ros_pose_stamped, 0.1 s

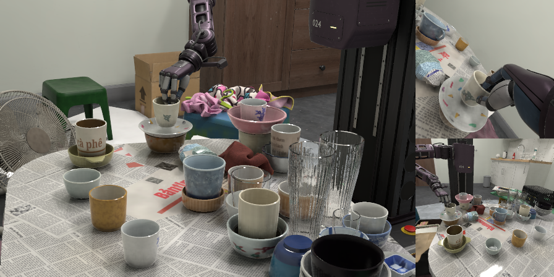R 457 -175 121, 33 15 -93, 85 38 36, 0, tips 12 31 104, 21 41 105, 5 45 105, -8 35 47, -18 35 43. Camera 1148 1173 569, -48 -81 -34, -86 50 3
pose: {position: {x: 0.4568, y: -0.1753, z: 0.1209}, orientation: {x: 0.535, y: 0.825, z: 0.155, w: 0.098}}
gripper: {position: 0.0000}
thumb: {thumb_x: 0.0123, thumb_y: 0.0307, thumb_z: 0.1038}
index: {index_x: 0.0210, index_y: 0.0411, index_z: 0.1049}
middle: {middle_x: 0.0049, middle_y: 0.0451, middle_z: 0.1047}
ring: {ring_x: -0.0084, ring_y: 0.0355, ring_z: 0.0469}
little: {little_x: -0.0183, little_y: 0.0354, little_z: 0.0430}

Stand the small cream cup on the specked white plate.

pose: {position: {x: 0.4573, y: -0.1757, z: 0.1176}, orientation: {x: 0.536, y: 0.825, z: 0.155, w: 0.092}}
thumb: {thumb_x: 0.0146, thumb_y: 0.0452, thumb_z: 0.0985}
index: {index_x: 0.0178, index_y: 0.0333, index_z: 0.1013}
middle: {middle_x: 0.0045, middle_y: 0.0381, middle_z: 0.1008}
ring: {ring_x: -0.0084, ring_y: 0.0356, ring_z: 0.0466}
little: {little_x: -0.0179, little_y: 0.0346, little_z: 0.0436}
